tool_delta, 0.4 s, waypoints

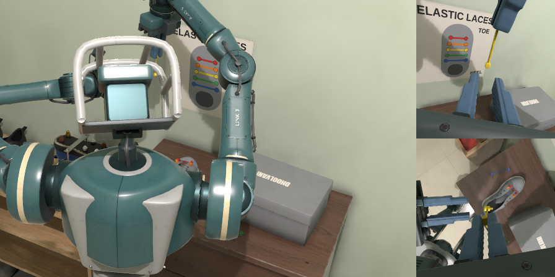R -100 637 1405, -11 99 9, 68 1 73, 8. L -139 710 1380, 79 15 60, 61 0 -80, 20. Base. Camera 1113, 4 54 84, 100 -7 0

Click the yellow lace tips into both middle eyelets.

R500500500500500500498 L505500522492500501500 B500500500
